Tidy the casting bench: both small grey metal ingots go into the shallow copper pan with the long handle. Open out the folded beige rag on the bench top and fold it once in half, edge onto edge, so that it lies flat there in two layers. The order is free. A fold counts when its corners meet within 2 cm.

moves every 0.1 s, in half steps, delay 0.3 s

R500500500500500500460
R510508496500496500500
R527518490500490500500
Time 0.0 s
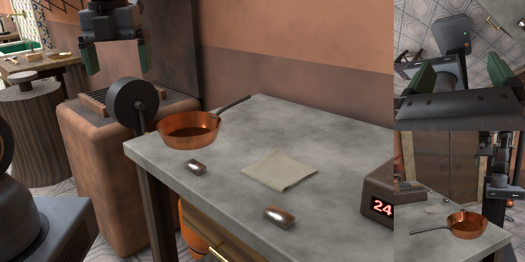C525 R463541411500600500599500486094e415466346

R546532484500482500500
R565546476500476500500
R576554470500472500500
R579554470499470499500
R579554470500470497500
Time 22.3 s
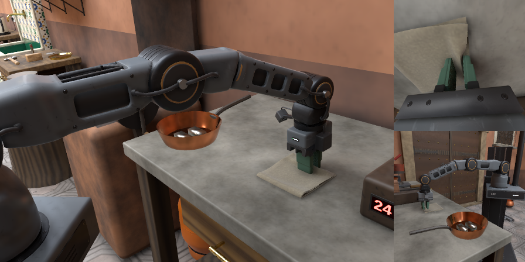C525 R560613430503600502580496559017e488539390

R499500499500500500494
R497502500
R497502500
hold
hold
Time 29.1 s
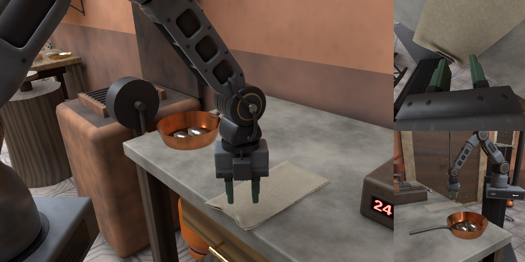C525 R517603391500600499599500489035e468486372

R514500500501538499500
R511500500501536499500
R508500500500536497500
R508500500499536499500
R508500500499536499500
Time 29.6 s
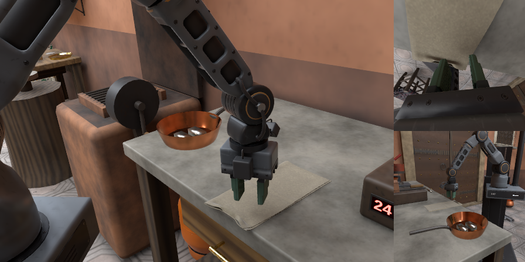C525 R520603391501600498591499458035e470488372

R508500500500536497500
R508502500501534499500
R517506500500528500500
R525514499500520500500
R528524499499510499500
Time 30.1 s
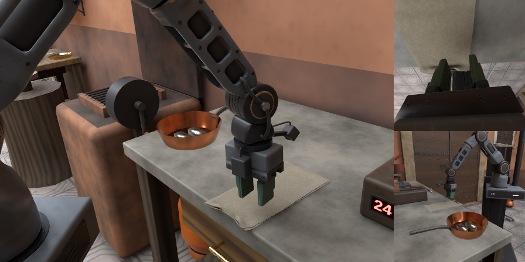C525 R523603391502600498571497430035e471489372

R524530498
R514520500
R504506501501500499500
hold
hold
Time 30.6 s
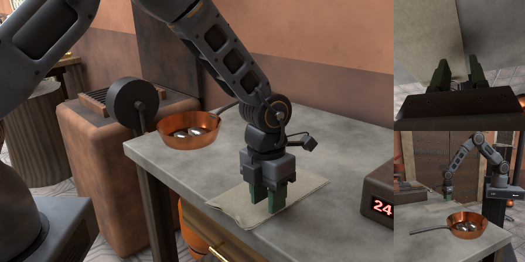C525 R529609391502600497559496419035e476494373

hold
R499504499
R497506497
R496508496
R496508496
R497508497
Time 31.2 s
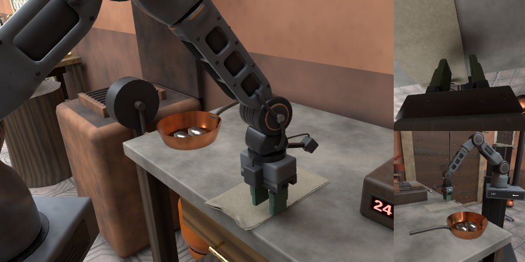C525 R529609391503600497559496419035e476495373

R497508497500500503500
R496508499
R499508499500500500500
R500508500
R500506500
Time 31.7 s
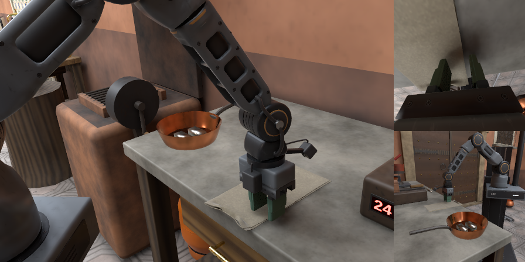C525 R528611390501600497559497419035e477496373

R500504500
R500504500
R500504500
R500500500
hold
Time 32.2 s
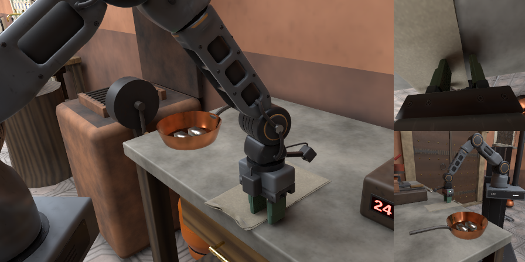C525 R528613390502600497559497419035e478497373

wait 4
R500500500500500500494
hold
R499502501
hold
R500502500500500500494
R503502506
R505500515500500500494
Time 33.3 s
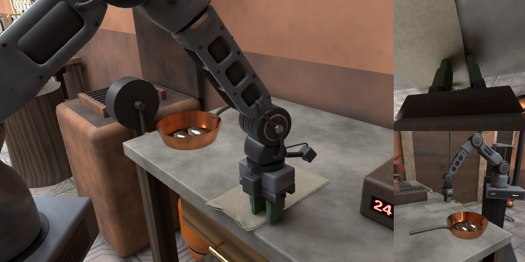C525 R528613390502600497559497419029e478497373

R506500523
R508500524
R509500522
R506502523
R503502517
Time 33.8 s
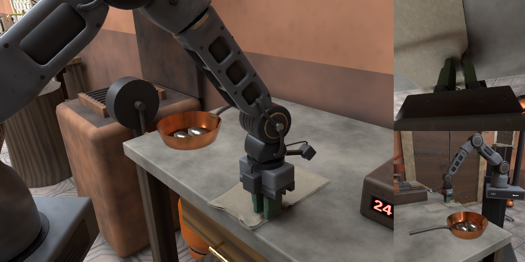C525 R528613393501600497559497419018e478498375

R502500507
hold
hold
R506472506
R514444517500500500532
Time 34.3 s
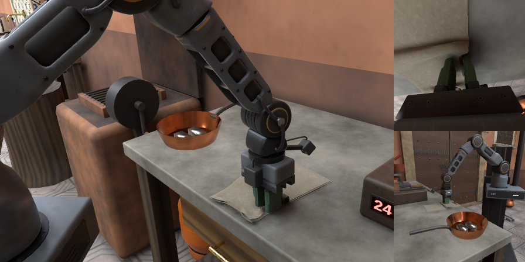C525 R530613397501600497559497419017e478499377

R531448543
R547468567501500501500
R557486579503500503500
R558498578504500501500
R548520566
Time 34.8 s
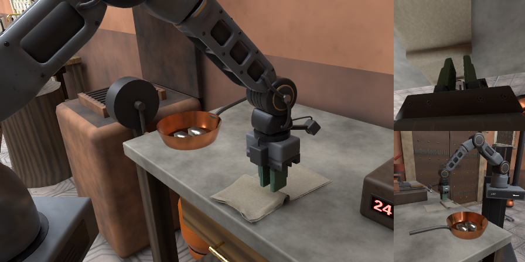C525 R535604404501600498559497419021e476497378

R535538547
R520544528
R512540514
R504524507
hold
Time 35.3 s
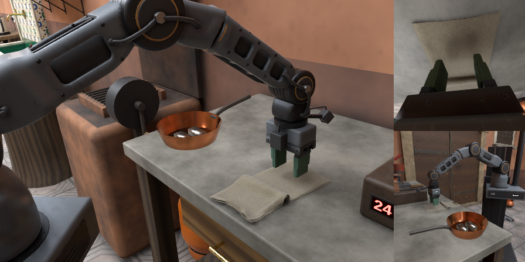C525 R547608421500600499559499419050e482514386

hold
hold
hold
R500500497
R500502497501500501500
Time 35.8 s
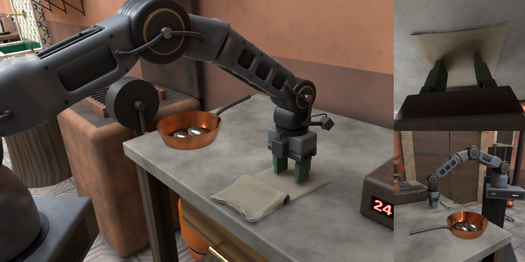C525 R548612423500600500559499419050e484519388

hold
R500504500
R500504500
R500504500
R500504500
R500504500
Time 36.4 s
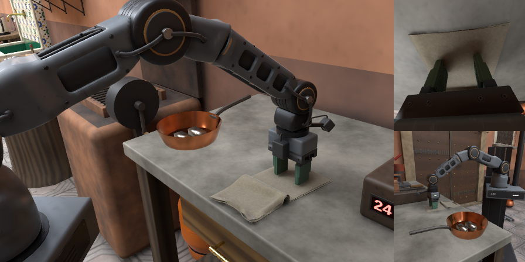C525 R548613422500600500559500419050e484519388

R500504500
R500500500
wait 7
R503502506500496500500
R509502511500494500500
R510502515500494500500
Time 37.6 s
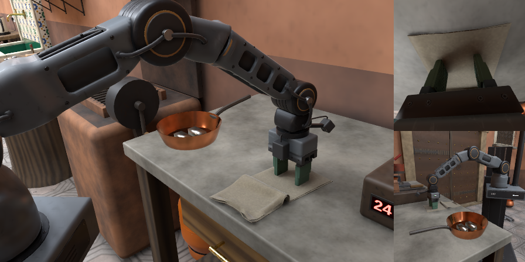C525 R548613422500600500559500419050e484520388

R510502515500494500500
R512502514500494500500
R510496513500494500500
R506472508
R503450503
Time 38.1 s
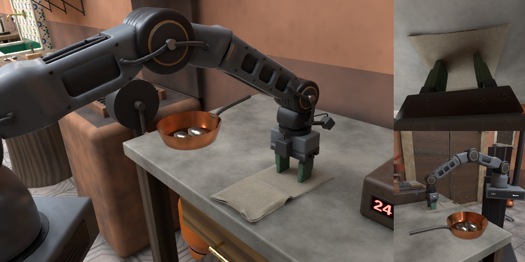C525 R550613425500600500563500422050e485523389

R500460500
hold
R500500500
hold
R499496496500500500486
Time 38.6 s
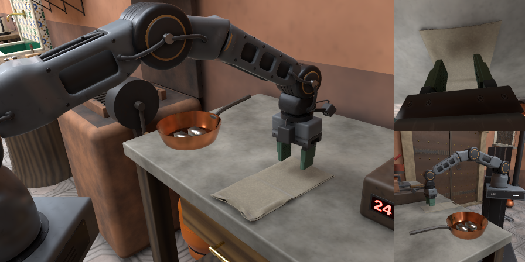C525 R551606427500600500565500424050e484521389

R488486483
R475476462
R461480440499504499500
R452494426497506497500
R446500420497506497500
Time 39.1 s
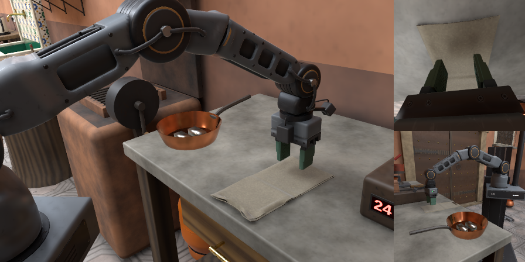C525 R550604424500600500565500424048e484519388

R447502422497506500500
R453508430497506500500
R462518444497504500500
R474526461
R484528476
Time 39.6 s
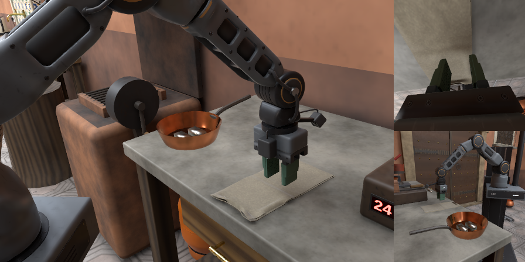C525 R538603406502600499561498421036e477499379

R493518490
R497506497
hold
hold
hold
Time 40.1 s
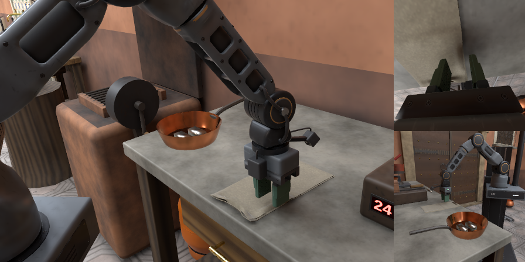C525 R531608396502600498560497420036e477497376

R500504500
R497508500500502500500
R496510499
R496510499
R499510499
R499508499
R499508499
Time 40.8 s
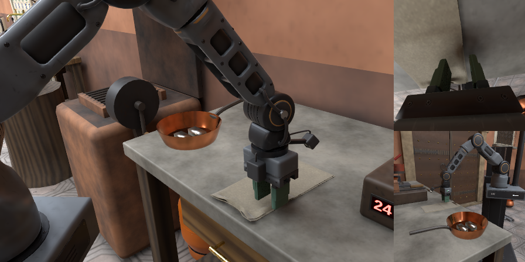C525 R531610396502600497559497419036e477497376

R497510500
R499508499
R500504500
R500504500
hold
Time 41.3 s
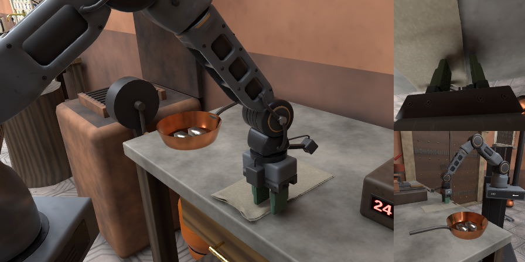C525 R530612396502600497559497419036e478499376

R500504500
R500500500
hold
hold
hold
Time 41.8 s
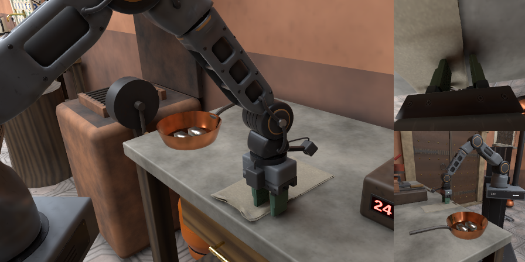C525 R530613396502600498559497419036e479499376

hold
hold
R500500500499500499494
R500502500
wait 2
R500502500500500500494
R497502503
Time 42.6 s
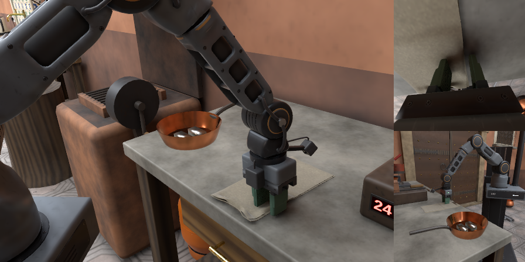C525 R530613396502600497559496419030e478499376

R496502504500500500494
R494502506
R496500507
R496500507
hold
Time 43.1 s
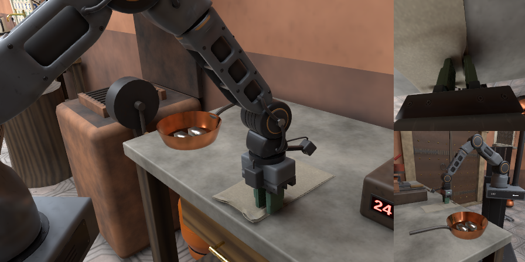C525 R530613396502600497559496419018e478499377

hold
hold
R497502503500500500493
R496500504500500500491
R496500504500500500491
hold
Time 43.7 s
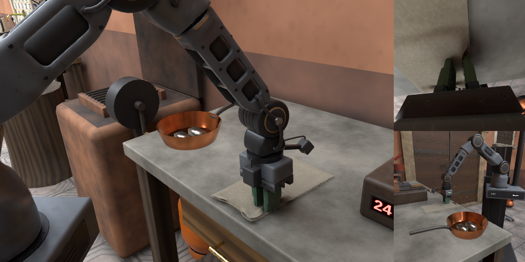C525 R529613397502600497559496419018e478499377

R500500503500500500494
R500500503
hold
hold
hold
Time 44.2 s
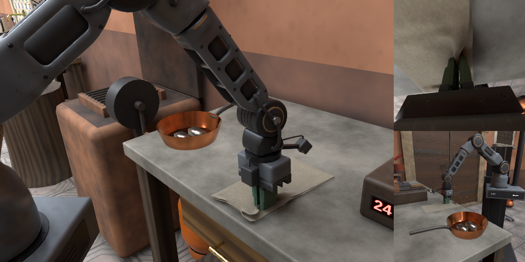C525 R529613398502600497559496419006e477499378

R499500501
R493494507493504496500
R490486513484508490500
R488486519481516488500
R486488520480522489500
R485490522481528490500
R485492524484532493500
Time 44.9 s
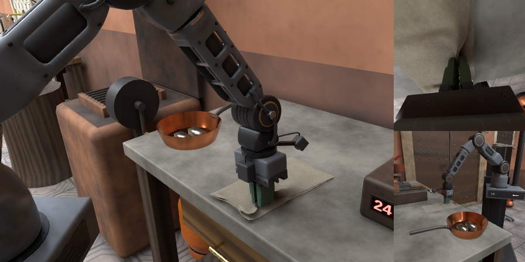C525 R528612399504600493557492418006e475498380

R484496526489532495500
R479498527490534496500
R475498532494536497500
R474498536497536500500
R474500539500532500500
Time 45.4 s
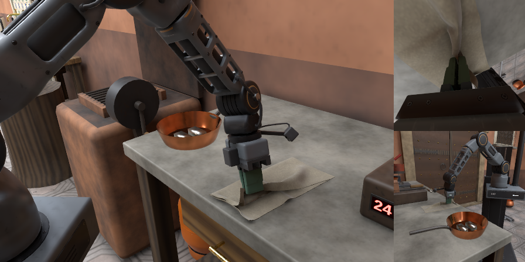C525 R523609406509596474532472410003e472498388

R471502542501526501500
R467502546501516501500
R466502550
R466502550501496501500
R464502549503488500500
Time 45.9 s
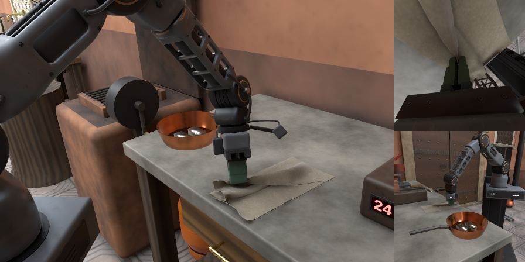C525 R516609416501595469503469405003e470501394

R467502546507478501500
R470500543510470501500
R471500542511466503500
R473500540511466503500
R474502536513466504500
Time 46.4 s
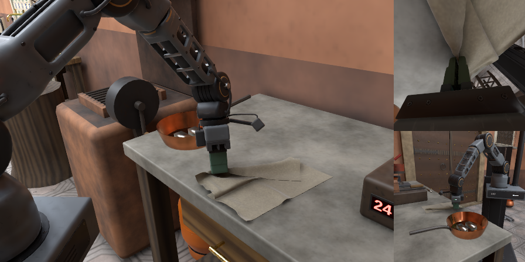C525 R507610428502596471507471405003e464502400

R477502533513470504500
R484502526511478503500
R489502514509486503500
R494500506503492503500
hold
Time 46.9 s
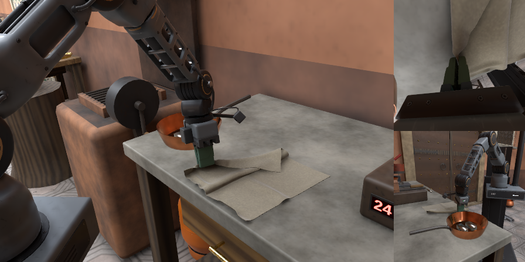C525 R499610439506598483537482409003e459499402

R501500501500500500500
hold
R500500500500500500519
hold
hold
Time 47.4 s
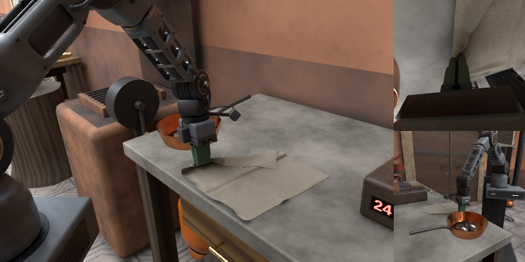C525 R497610442506599488546486412003e458499402

hold
hold
hold
hold
R497502503506496503500
R497504506511490505500
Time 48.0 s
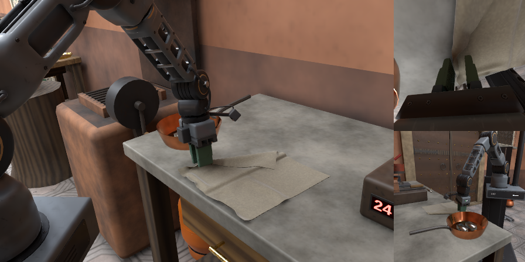C525 R497610442506599488546486412022e458499402

R496506507514484508500
R495508509516482510500
R495506509514486508500
R495504509511490505500
R490504513506494503500
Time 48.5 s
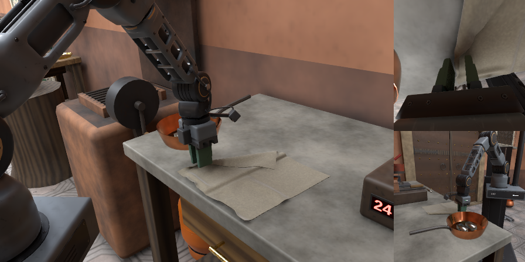C525 R497611442504600493550492414022e459499401

R485504519
R482502524
R482496524
R490474516
R504452501500500500487
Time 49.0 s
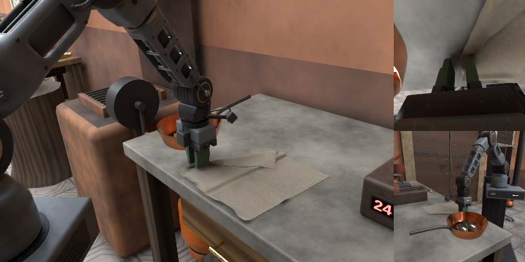C525 R495612445498600503559503419022e459499401

R529452484
R555466469
R574484460
R584494456499500499500
R587500453497500497500
